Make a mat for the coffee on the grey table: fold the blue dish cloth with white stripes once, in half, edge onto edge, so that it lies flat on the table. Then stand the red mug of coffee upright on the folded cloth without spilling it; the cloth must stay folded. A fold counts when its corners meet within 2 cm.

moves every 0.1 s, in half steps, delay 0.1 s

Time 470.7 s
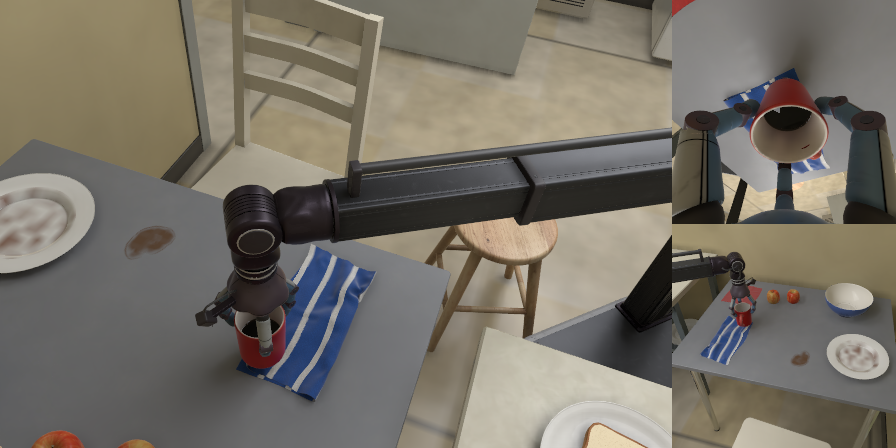C548 R478700375500600500478500598071t500461646i540524647m461524646e502638380

Rt499508498
Rt499508498
Rt499508498
R501498508t499508498
R500498516t499508498
R496498531t499508498
R494500543t499508498m530492492
R492500558t499508498
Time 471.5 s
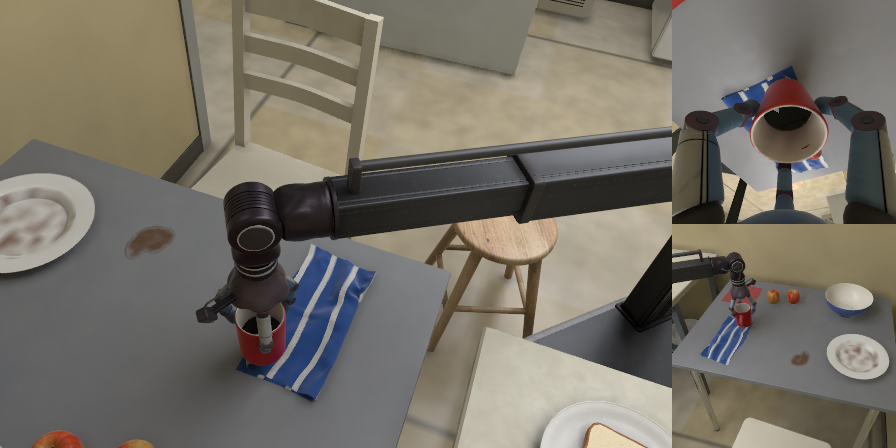C548 R477699377500600500478500598071t500461646i540524647m461524646e502638382

R492500570t499508498
R490498576t499508498
R489498580t499508498
R489498582t499508498
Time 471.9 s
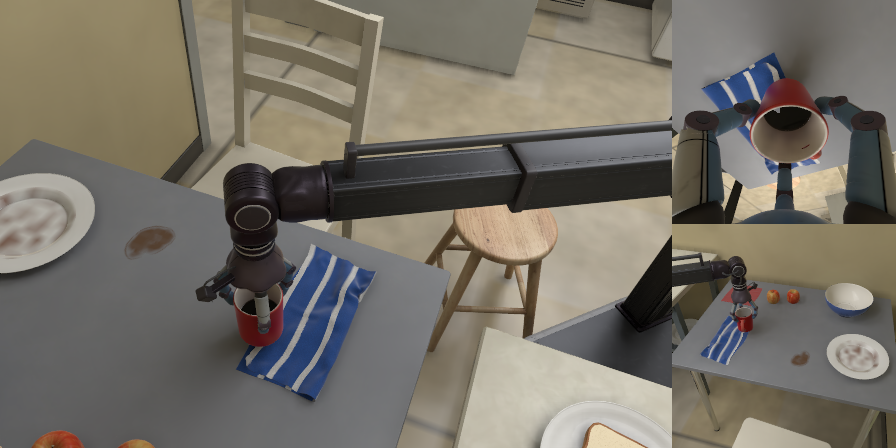C548 R476700387500600500478500597071t500461646i540524647m461524646e501638391

R489500582t499508498
R491500578t499508498
R491500568t499508498
R494498555t499508498
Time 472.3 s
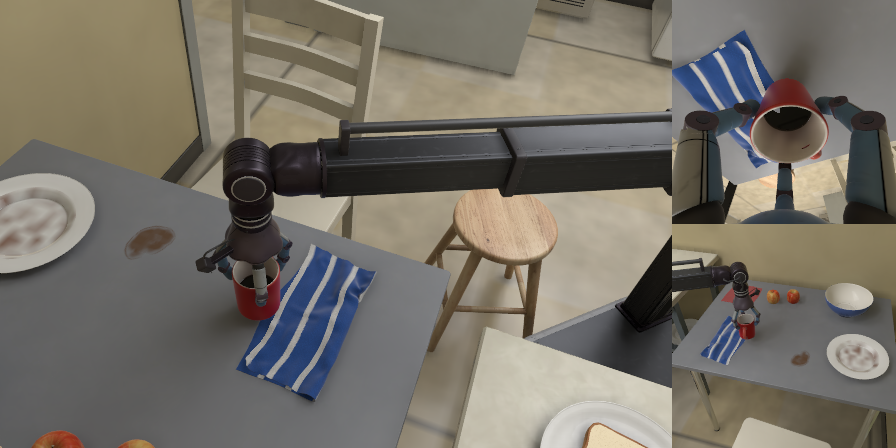C548 R474700400500600500478500598071t500461646i540524647m461524646e499638402

R494498541t499508498
R496498527t499508498
Rt499508498
Rt499508498
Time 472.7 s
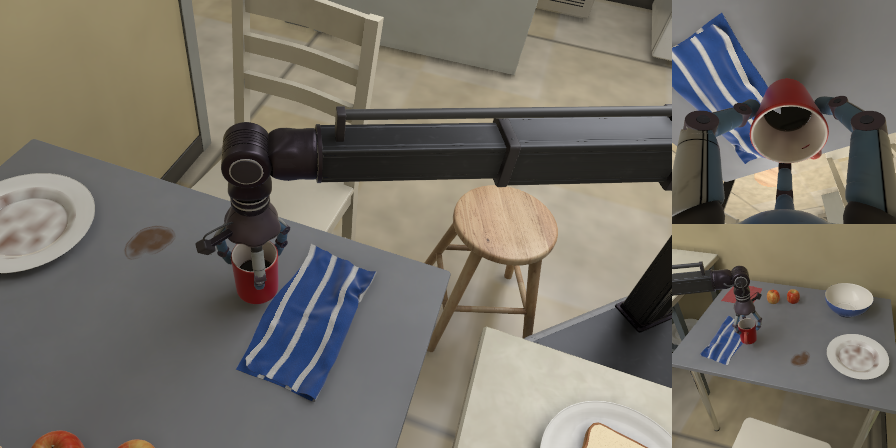C548 R473699407500600500478500597071t500461646i540524647m461524646e498638409

Rt499508498
Rt499508498
Rt499508498
Rt499508498
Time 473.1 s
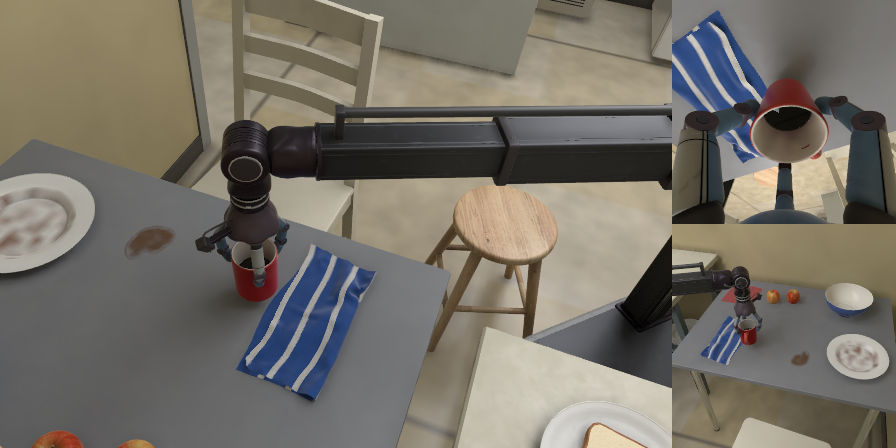C548 R473699408500600500478500597071t500461646i540524647m461524646e498638409

R502500500t499508498
R502502500t499508498
R502512500t499507498e500516500
R500524500t499507498e500528500
